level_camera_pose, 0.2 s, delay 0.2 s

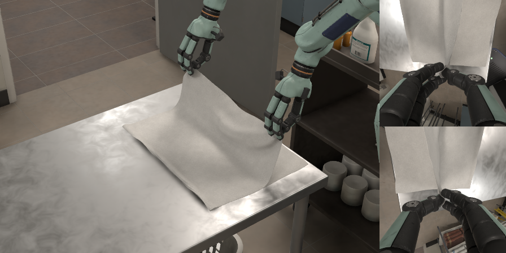R 0 1030 1835, -34 92 -21, -75 -40 -53, 0, tips 0 -7 177, 15 5 179, -15 9 178. L 249 1036 1476, -30 93 -21, 76 37 53, 0, tips 0 8 176, 15 -6 179, -15 -1 177. Camera 1191, 0 57 82, 100 0 0
R500758709466592479425460447000t500500500i500500500m500500500 L562759619470593479576537553000t500500500i500500500m500500500

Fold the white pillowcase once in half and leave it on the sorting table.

R509771716468592478425461447000t500526485i500480490m500480490 L571773625468592478575539553000t500475486i500522489m500517491
